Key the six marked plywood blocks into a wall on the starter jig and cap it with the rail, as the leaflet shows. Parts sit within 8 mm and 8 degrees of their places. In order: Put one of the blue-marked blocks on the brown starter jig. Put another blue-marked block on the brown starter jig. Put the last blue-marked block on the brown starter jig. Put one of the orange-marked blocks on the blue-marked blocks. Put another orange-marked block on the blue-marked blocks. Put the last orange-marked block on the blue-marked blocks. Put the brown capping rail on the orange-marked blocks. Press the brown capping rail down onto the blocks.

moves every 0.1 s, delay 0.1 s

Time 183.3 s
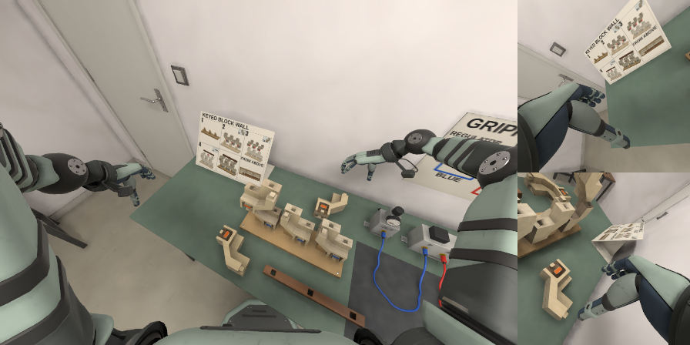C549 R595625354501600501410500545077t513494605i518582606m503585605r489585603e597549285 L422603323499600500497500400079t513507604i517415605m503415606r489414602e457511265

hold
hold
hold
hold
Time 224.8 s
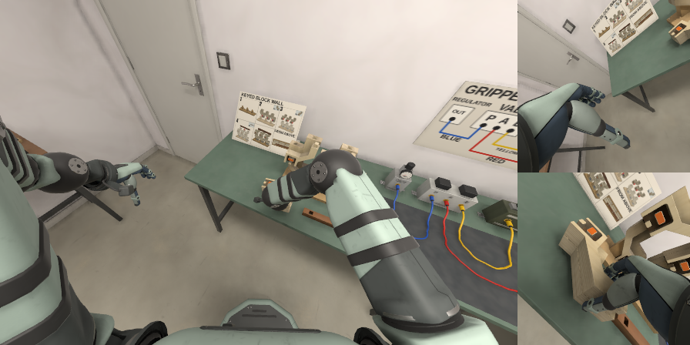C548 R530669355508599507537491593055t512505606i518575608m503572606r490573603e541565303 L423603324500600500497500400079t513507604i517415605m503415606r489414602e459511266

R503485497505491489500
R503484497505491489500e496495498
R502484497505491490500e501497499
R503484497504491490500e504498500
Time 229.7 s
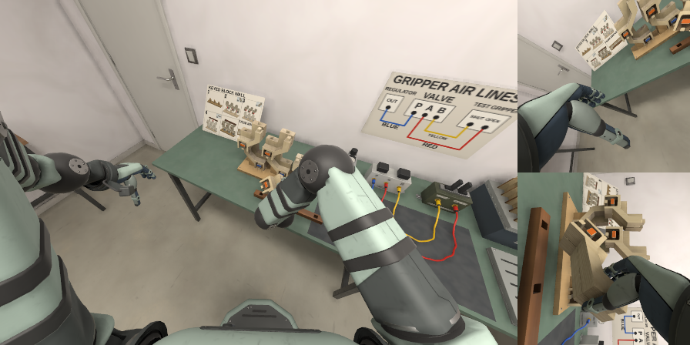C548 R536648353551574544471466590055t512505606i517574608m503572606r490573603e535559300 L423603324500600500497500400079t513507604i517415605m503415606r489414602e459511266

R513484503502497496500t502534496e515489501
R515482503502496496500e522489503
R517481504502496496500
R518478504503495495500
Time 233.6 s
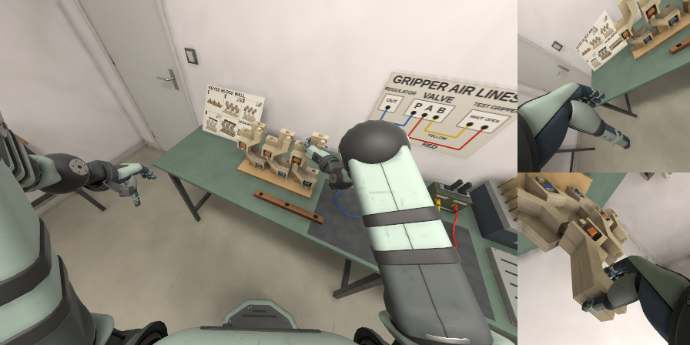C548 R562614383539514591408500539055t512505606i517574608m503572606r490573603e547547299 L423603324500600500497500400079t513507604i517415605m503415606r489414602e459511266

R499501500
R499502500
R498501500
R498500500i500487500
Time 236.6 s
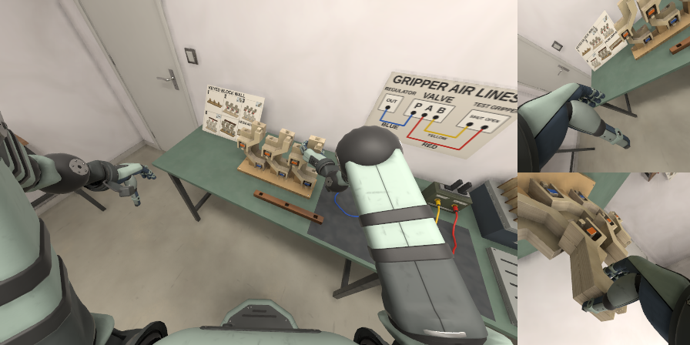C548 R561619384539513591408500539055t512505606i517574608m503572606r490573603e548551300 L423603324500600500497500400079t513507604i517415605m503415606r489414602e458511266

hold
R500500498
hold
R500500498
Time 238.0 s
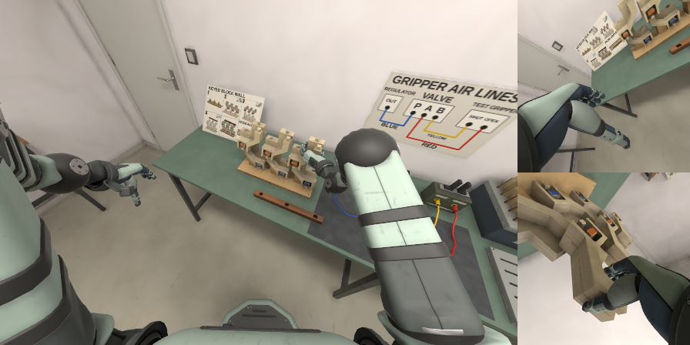C548 R561621384539513591408500539055t512505606i517574608m503572606r489573603e548553302 L423603324500600500497500400079t513507604i517415605m503415606r489414602e458511267

Rt502535495i500488500m501488498r500498500
R500499499
hold
Rr500497500
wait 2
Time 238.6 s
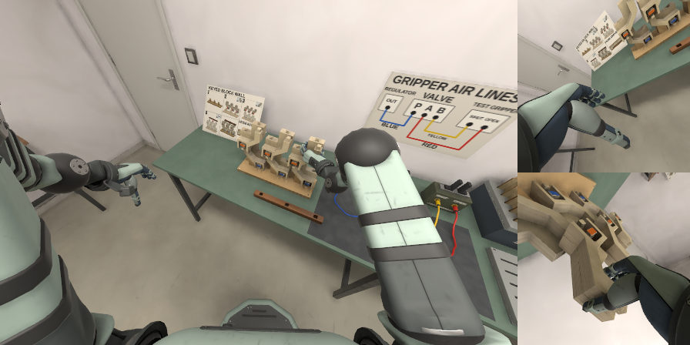C548 R561620384539513591408500539055t511505606i517575608m503572606r489573603e548552301 L423603324500600500497500400079t513507604i517415605m503415606r489414602e458511266

hold
R500499499
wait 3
Rt502521499i500493501m500493499r500498500
R501500499t500504500i500499500m500499500r500499500
Rt500499500i500501500m500501500r500501500
Ri500501500
Rt500500501i500502500m500501500r500502500
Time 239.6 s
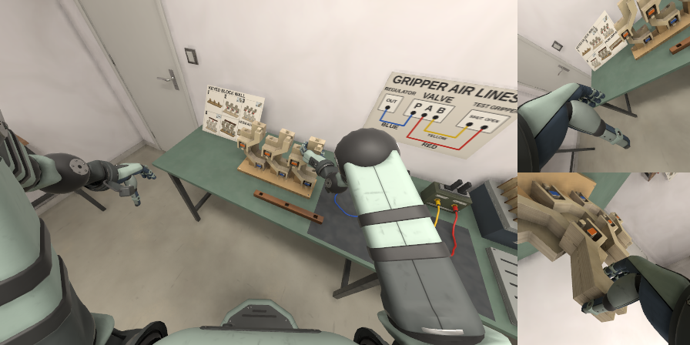C548 R561621384539513591408500539059t511502606i517576608m503574606r489574603e548552301 L423603324500600500497500400079t513507604i517415605m503415606r489414602e459511266

Rm500501500r500502500
Rt500498500m500503500r500504500
R500500499m500503500
hold
Rt501501500m500501500
Ri500499500
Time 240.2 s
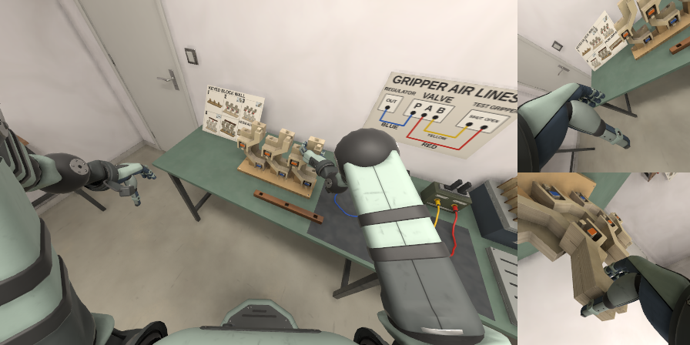C548 R561621384539513591408500539064t511500606i517576608m503578606r489578603e548552301 L423603324500600500497500400079t513507604i517415605m503415606r489414602e459511266

Rm500499500
R501499499
R502499499t500501501
hold
R503499498t500502501i500502500
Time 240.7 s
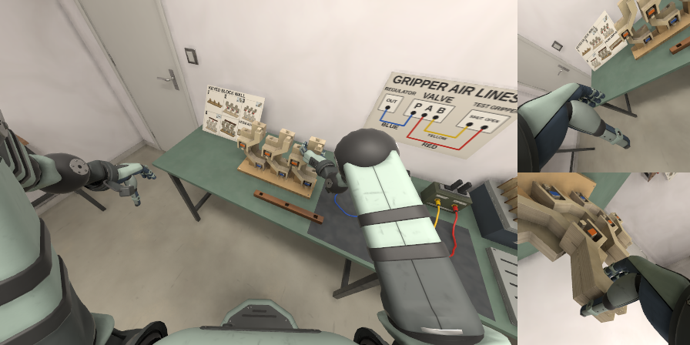C548 R562621384539513591408500539065t511499606i517576608m503577606r489578603e548553301 L423603324500600500497500400079t513507604i517415605m503415606r489414602e459511266

R503499497t500504501
R502499495
R501498494i500499500
R501498494i500498500
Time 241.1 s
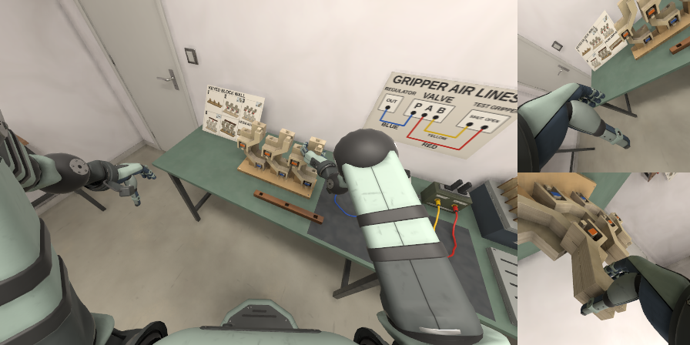C548 R562620382539513591408500539063t512502606i517578607m503577606r489578603e547553301 L423603324500600500497500400079t513507604i517415605m503415606r489414602e458511266

R501498494
R501499493e503500500
R501499494
Rt500499500i500497500
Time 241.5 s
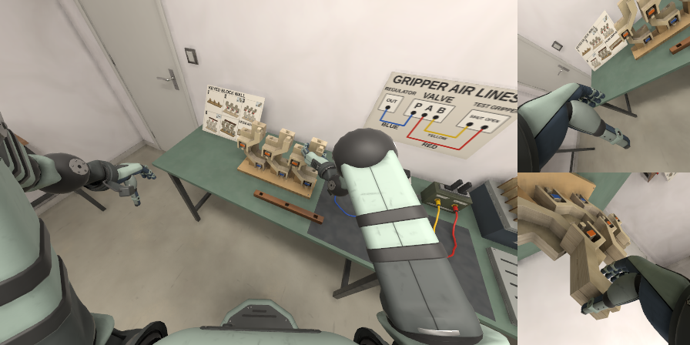C548 R563620380539513591408500539062t512502606i517577607m503577606r489578603e547552301 L423603324500600500497500400079t513507604i517415605m503415606r489414602e459511266

R501498498i500499500
hold
Rt500499500i500501500
R500499497e504498500
R498496492499500501500t500499500m500501500r500501500e507493498
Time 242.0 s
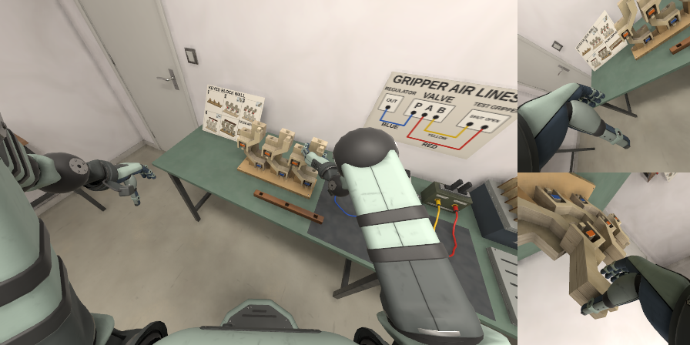C548 R563620380539513591408500539063t512501606i517577607m503577606r489578603e548552301 L423603324500600500497500400079t513507604i517415605m503415606r489414602e459511266

R494493485497500502500t500497499i500505499m500504499r500504500e506486495
R491490478495500503500t501494498i500508498m500507499r500508500e505479491
R490486474493500504500t501493498i501509498m500509499r500508499e506471487
R491481473489500506500t501494499i501507499
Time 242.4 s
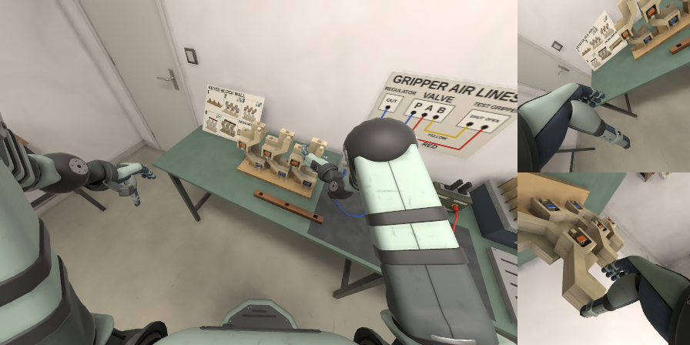C548 R559616372539521590408499540075t512496605i517584606m503584606r489586603e549543297 L423603324500600500497500400079t513507604i517415605m503415606r489414602e459511266

R492479474486500507500t500496499i501505499
R493481477485500508500t500498500i500501500
R496485479485502509500t500499500e504469474
R497494480486505511500t500499500e508475478
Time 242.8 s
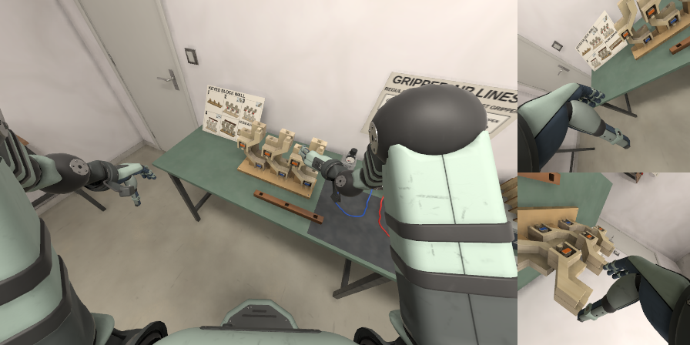C548 R556609362536543583409497541080t512492604i518588605m503587605r489588602e549528286 L423603324500600500497500400079t513507604i517415605m503415606r489414602e459511267

R498501481488508511500
R497506482490509511500
R497509484491510511500
R497511485492511511500e500495494
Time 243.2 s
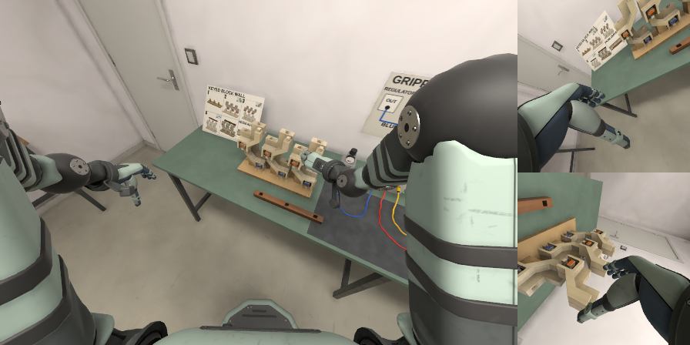C548 R554612355537561570416489553080t512492604i518587605m503587605r489588602e547523281 L423603324500600500497500400079t513507604i517415605m503415606r489414602e458511267

R498513486492512510500e505496496
R499515486492512510500
R500517486493512510500
R500519485493512511500e501504504
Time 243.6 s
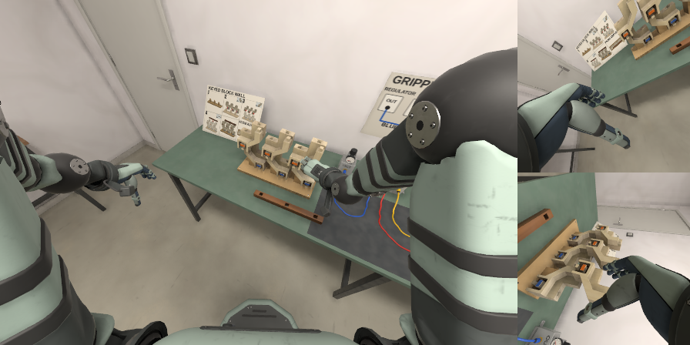C548 R554619349537574556429484569080t512492604i518587605m503587605r489588602e547522280 L423603324500600500497500400079t513507604i517415605m503415606r489414602e458511267

R499519485493512511500e507503505
R499519486493512510500
R499520487493512510500
R499521487493512510500
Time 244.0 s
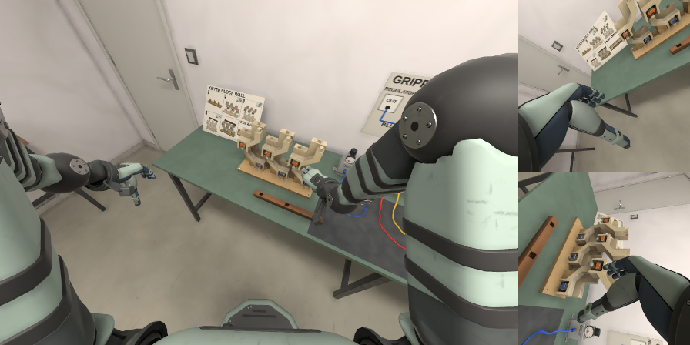C548 R553628343533585541445482582080t512492604i518587605m503587605r489588602e547524282 L423603324500600500497500400079t513507604i517415605m503415606r489414602e458511267

R499521488492512510500
R500522488492513511500
R500523489493513511500
R501525490493512510500
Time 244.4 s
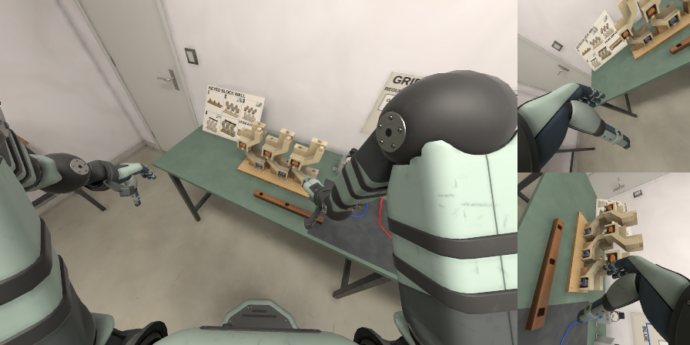C548 R553638338526593526464484592080t512492604i518587605m503587605r489588602e546528286 L423603324500600500497500400079t513507604i517415605m503415606r489414602e459511267

R500526491493512510500
R500527491493512510500
R499527492493512510500
R499526492493512511500
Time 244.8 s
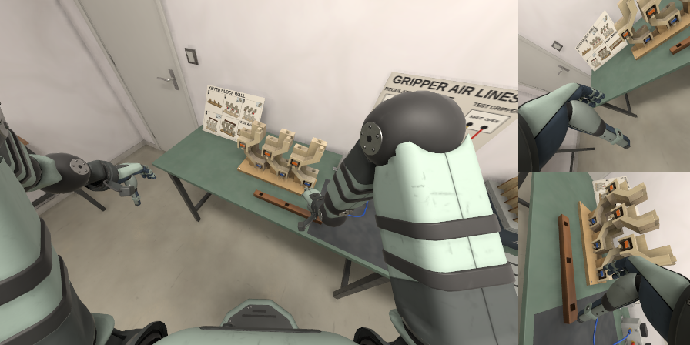C548 R552650334515598512483490598080t512492604i518587605m503587605r489588602e548536292 L423603324500600500497500400079t513507604i517415605m503415606r489414602e459511266

R499525492493512510500
R499523493494510509500
R499519494496508507500
R499512496497506505500
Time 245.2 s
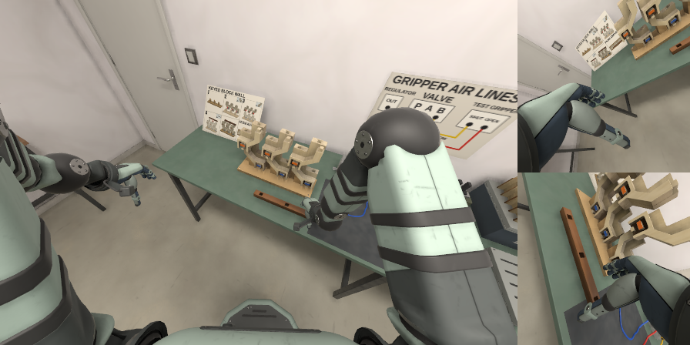C548 R551660331503600502499498600080t512492604i518587605m503587605r489588602e551543297 L423603324500600500497500400079t513507604i517415605m503415606r489414602e459511266

R499507497498504503500
hold
R500500498500500500500
hold
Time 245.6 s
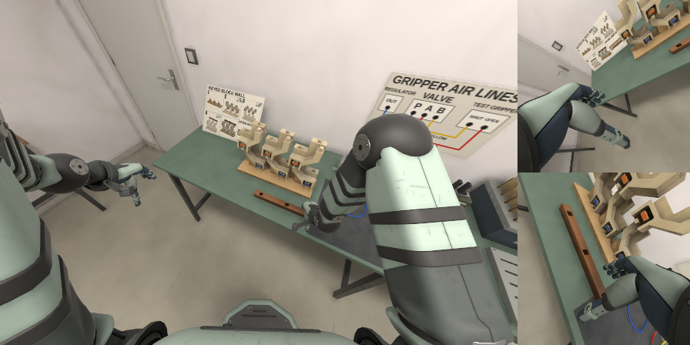C548 R550662330500600500502500600080t512492604i518587605m503587605r489588602e552544298 L423603324500600500497500400079t513507604i517415605m503415606r489414602e459511266

hold
B501501499
B504507494
B510517485
B516527475
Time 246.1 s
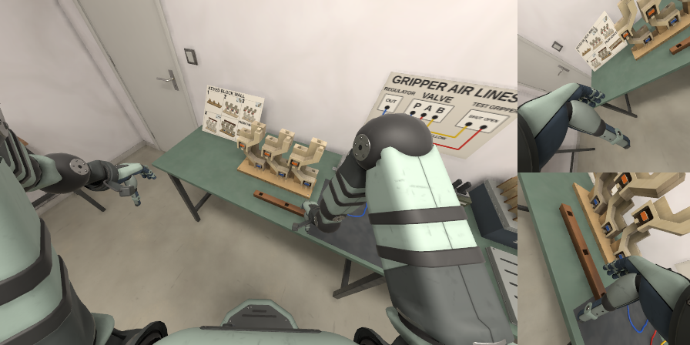C548 R550662331500600501502499600080t512492604i518587605m503587605r489588602e550544299 L423603324499600501497501400079t513507604i517415605m503415606r489414602e456512268

B522535467
B526542461
B531549455
B534554450
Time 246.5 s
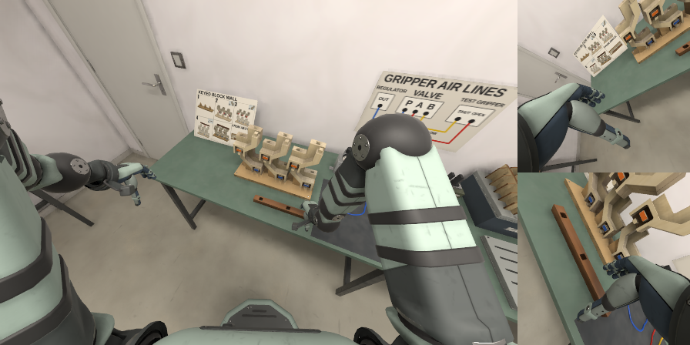C548 R550662331500600500502500600080t512492604i518587605m503587605r489588602e550544300 L423603325500600500497500400079t513507604i517415605m503415606r489414602e456512270

B536555448
B537557447
B536556447
B534554449
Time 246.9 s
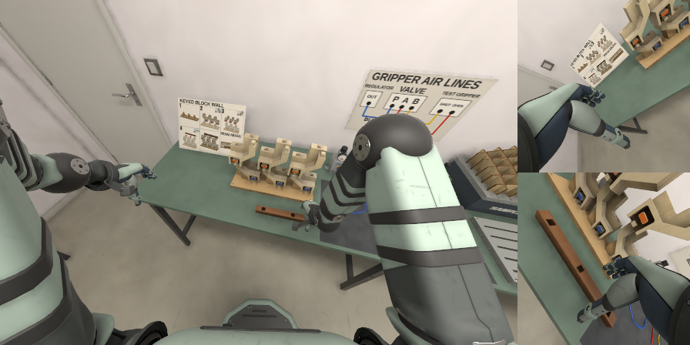C548 R551662330500600500502500600080t512492604i518587605m503587605r489588602e551544299 L423603324500600500497500400079t513507604i517415605m503415606r489414602e457512270

B532549453
B528544459
B524538465
B518530472
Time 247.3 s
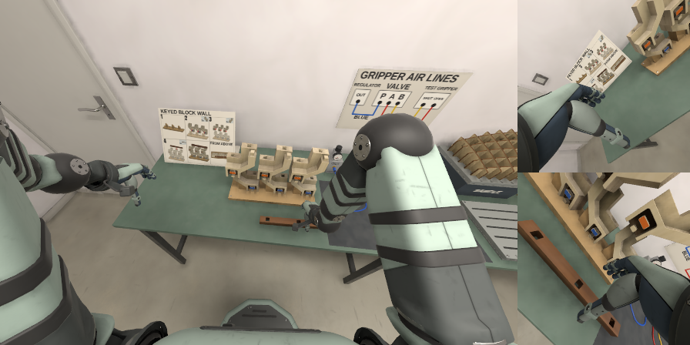C548 R551662330500600500502500600080t512492604i518587605m503587605r489588602e552544298 L423603324500600500497500400079t513507604i517415605m503415606r489414602e459511267

B512521481
B506510491
hold
hold
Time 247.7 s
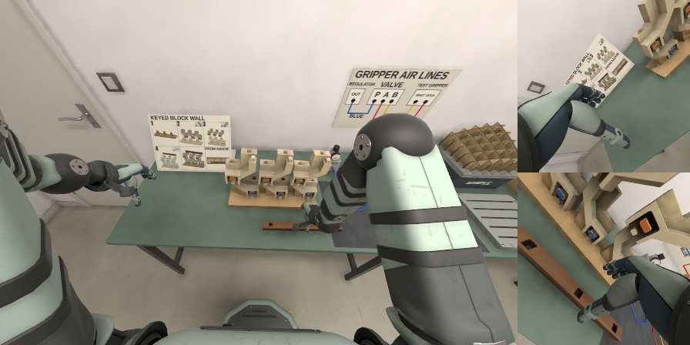C548 R551662329500600500502500600080t512492604i518587605m503587605r489588602e554544297 L424604324500600500497500400079t513507604i517415605m503415606r489414602e461511265

R502500499
hold
hold
hold
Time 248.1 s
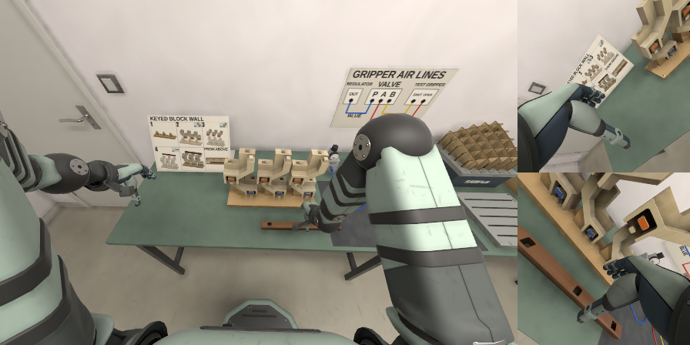C548 R550662330500600500502500600080t512492604i518587605m503587605r489588602e551544298 L423603324500600500497500400079t513507604i517415605m503415606r489414602e458511267

hold
hold
hold
hold
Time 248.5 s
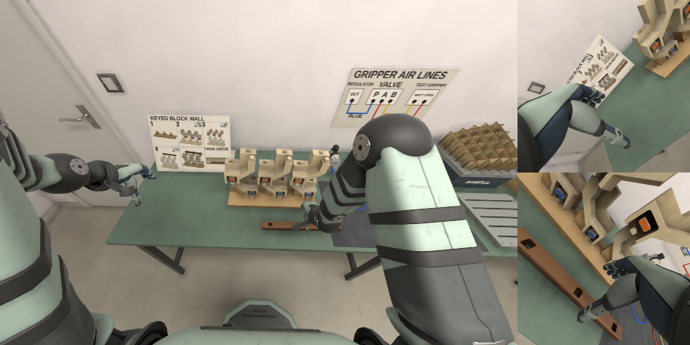C548 R550662330500600500502500600080t512492604i518587605m503587605r489588602e552544298 L423603324500600500497500400079t513507604i517415605m503415606r489414602e459511266

R500502499t500502501i500498501m501498500r500497500
R500504499t500505501i500495501m501494500r500494500
R500506499t500509500i500491500m500491500r500491500
R500507499t500510500i500490500m500490500r500490500
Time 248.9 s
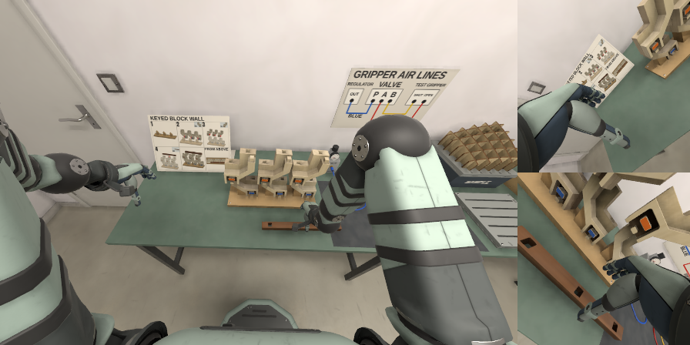C548 R550663330500600500502500600075t512495605i518583606m504583605r489583602e552546299 L423603324500600500497500400079t513507604i517415605m503415606r489414602e459511266

R501509498t500504500i500498500m500499500r500496500
R501511498t501517500i500492501m500494500r500495500
R501512499t500501500i500498500m500497500r500498500
R501510499t500501499m500495500r500497500
